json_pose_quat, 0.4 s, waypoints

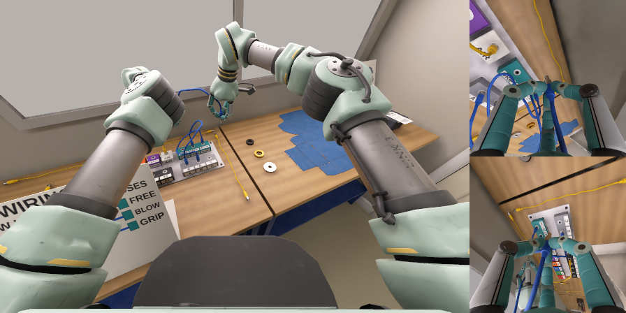R 638 54 253, 15 18 -97, -91 41 -6, 7, tips 0 -13 144, 10 4 144, -10 5 144. L 720 285 159, 35 -12 -93, 83 50 25, 7, tips 0 14 143, 9 -4 142, -10 -5 143. Base. Head 0 46. Camera 109 1 576, 69 0 -72, 0 -100 0
{"right": {"position": [0.638, 0.054, 0.253], "rotation": [0.113, -0.541, 0.833, 0.037], "gripper": 0.007, "thumb": [0.000, -0.013, 0.144], "index": [0.010, 0.004, 0.144], "middle": [-0.010, 0.005, 0.144]}, "left": {"position": [0.720, 0.285, 0.159], "rotation": [0.186, 0.497, 0.847, 0.037], "gripper": 0.007, "thumb": [0.000, 0.014, 0.143], "index": [0.009, -0.004, 0.142], "middle": [-0.010, -0.005, 0.143]}, "base": [0.000, 0.000, 0.000], "head": [0.001, 0.800]}

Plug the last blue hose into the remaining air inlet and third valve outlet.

{"right": {"position": [0.638, 0.053, 0.226], "rotation": [0.114, -0.541, 0.833, 0.037], "gripper": 0.025, "thumb": [-0.001, 0.014, 0.124], "index": [-0.017, -0.016, 0.119], "middle": [0.018, -0.016, 0.118]}, "left": {"position": [0.689, 0.270, 0.103], "rotation": [0.145, 0.491, 0.859, -0.015], "gripper": 0.018, "thumb": [0.000, -0.013, 0.124], "index": [-0.013, 0.015, 0.121], "middle": [0.011, 0.015, 0.123]}}
